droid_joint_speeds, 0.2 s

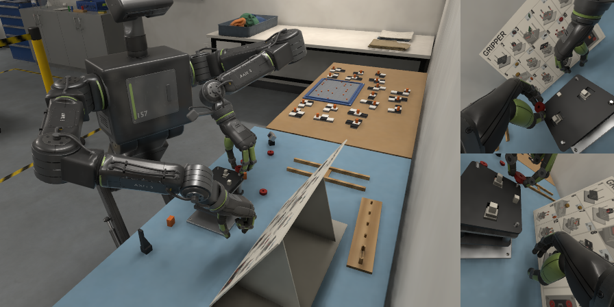R joints 87 26 -100 79 114 -48 -41, 518 -14 58, 0 0 -100, 11 99 0, 31, tips 15 24 125, 24 70 125, 6 69 125, -10 40 66, -21 39 59. L joints 111 32 -110 135 63 -88 118, 389 103 142, 0 1 -100, -97 -23 0, 17, tips 15 -31 125, 24 -63 125, 7 -64 126, -10 -43 56, -22 -42 51. Torso joints 375. Base. Camera 1053 -429 673, -69 52 -50, 61 79 -2

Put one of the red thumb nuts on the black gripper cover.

[0.00, -0.01, 0.00, -0.02, 0.00, 0.00, 0.00, 0.68, 0.000, 0.000, 0.000, 0.000, 0.000, 0.000, 0.000, 0.000, 0.000, 0.000, 0.000, 0.000, 0.000, 0.000, 0.000, 0.00, 0.01, 0.00, 0.00, -0.01, 0.00, 0.00, 0.97, 0.000, 0.000, 0.000, 0.000, 0.000, 0.000, 0.000, 0.000, 0.000, 0.000, 0.000, 0.000, 0.000, 0.000, 0.000, 0.000, 0.000, 0.000, 0.00]
